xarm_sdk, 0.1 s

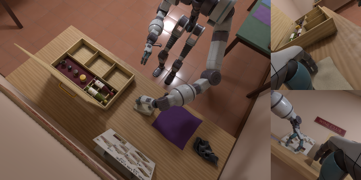R 522 -117 854, 74 19 -64, 62 16 77, 60, tips 21 18 153, 30 98 155, 6 98 155. L 842 116 842, 1 -1 -100, -21 98 -1, 63, tips 21 -17 154, 30 -100 154, 6 -99 155. Base. Camera 1326 247 2197, -36 -18 -91, -60 80 8
right.set_servo_cartesian([522.2, -116.8, 854.0, 129.9, -0.1, 104.6])
right.set_gripper_position(428)
right.move_thumb(21.2, 17.7, 153.2)
right.move_index(30.1, 98.1, 154.8)
right.move_middle(5.5, 98.0, 154.8)
left.set_servo_cartesian([841.6, 115.6, 841.9, -179.2, 0.2, -167.9])
left.set_gripper_position(448)
left.move_thumb(20.5, -16.7, 153.8)
left.move_index(30.0, -100.1, 154.1)
left.move_middle(5.7, -99.5, 154.9)
base.move(0.0, 0.0, 0.0)

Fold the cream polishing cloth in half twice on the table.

right.set_servo_cartesian([522.6, -116.7, 854.1, 129.9, -0.1, 104.5])
right.set_gripper_position(430)
right.move_thumb(21.3, 18.3, 153.2)
right.move_index(30.1, 98.0, 154.8)
right.move_middle(5.5, 98.0, 154.7)
left.set_servo_cartesian([836.8, 111.3, 838.9, -178.6, 0.1, -163.9])
left.set_gripper_position(453)
left.move_thumb(21.9, -17.4, 154.0)
left.move_index(30.0, -99.9, 154.0)
left.move_middle(5.9, -100.6, 155.3)
base.move(-0.1, 0.0, 0.0)
